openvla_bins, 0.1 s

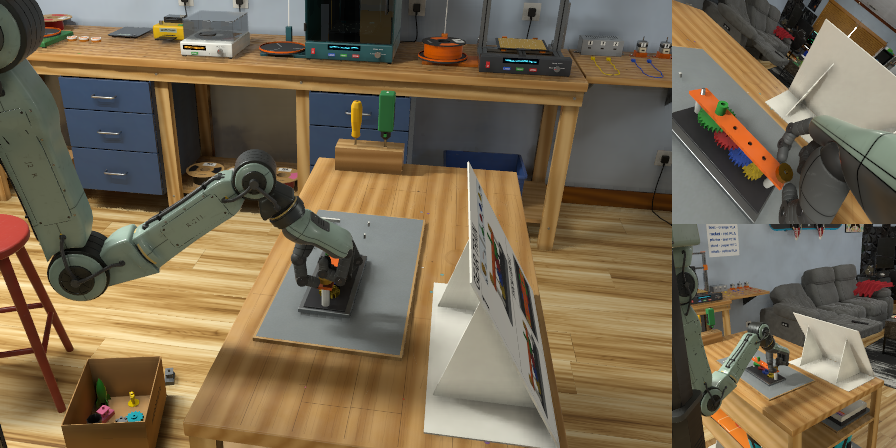R -17 113 1216, -2 88 47, 100 1 2, 11, tips 9 34 129, 36 76 130, 8 54 81, -13 50 72. Base. Camera 740, 1 -88 -47

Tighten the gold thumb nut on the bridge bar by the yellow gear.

128 128 128 128 128 128 6 130 130 128 127 126 127 128 128 128 128 128 128 128 128 128
